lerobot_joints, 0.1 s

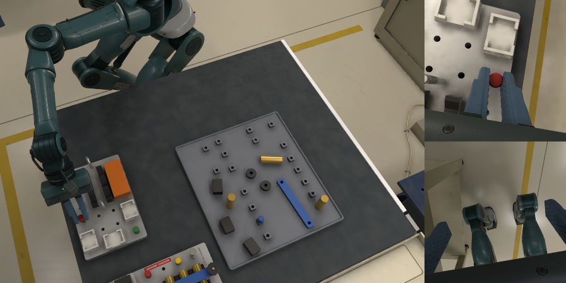R joints 105 15 -70 88 -75 114 -101, 416 -29 228, 0 0 -100, 0 -100 0, 110. L joints 95 -8 99 75 77 50 11, 528 583 46, 15 54 -83, 96 -27 -1, 14. Torso joints 161. Base. Camera 516 1039 1034, -35 -37 -86, -77 63 4
{"right_j1.pos": 104.6, "right_j2.pos": 15.0, "right_j3.pos": -69.5, "right_j4.pos": 87.9, "right_j5.pos": -75.5, "right_j6.pos": 114.1, "right_j7.pos": -101.5, "right_grip.pos": 100, "left_j1.pos": 95.2, "left_j2.pos": -7.9, "left_j3.pos": 98.9, "left_j4.pos": 74.9, "left_j5.pos": 76.5, "left_j6.pos": 50.0, "left_j7.pos": 10.7, "left_grip.pos": 13, "t1.pos": 160.5, "forward.pos": 0.0, "left.pos": 0.0, "turn_left.pos": 0.0}

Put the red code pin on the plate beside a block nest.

{"right_j1.pos": 104.6, "right_j2.pos": 15.0, "right_j3.pos": -69.5, "right_j4.pos": 87.8, "right_j5.pos": -75.5, "right_j6.pos": 114.1, "right_j7.pos": -101.5, "right_grip.pos": 100, "left_j1.pos": 95.1, "left_j2.pos": -8.0, "left_j3.pos": 99.1, "left_j4.pos": 75.1, "left_j5.pos": 76.7, "left_j6.pos": 49.8, "left_j7.pos": 10.5, "left_grip.pos": 0, "t1.pos": 160.5, "forward.pos": 0.0, "left.pos": 0.0, "turn_left.pos": 0.0}
